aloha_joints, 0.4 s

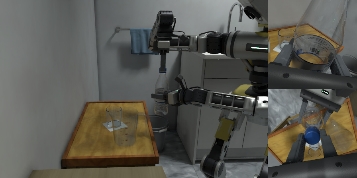R joints 78 70 -51 118 -81 116 -75, 351 -319 326, 0 0 -100, 84 54 0, 30. L joints 54 -11 -83 69 -73 16 -56, 351 -337 198, -4 -98 -17, -100 4 0, 61. Torso joints 275. Camera 1140 230 539, -70 -64 -31, -68 74 0
[0.942, -0.190, -1.454, 1.212, -1.268, 0.286, -0.982, 0.56, 1.355, 1.229, -0.887, 2.058, -1.406, 2.027, -1.301, 0.28, 0.275]

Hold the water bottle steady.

[0.942, -0.190, -1.453, 1.212, -1.267, 0.288, -0.982, 0.50, 1.360, 1.226, -0.892, 2.054, -1.403, 2.031, -2.266, 0.00, 0.276]
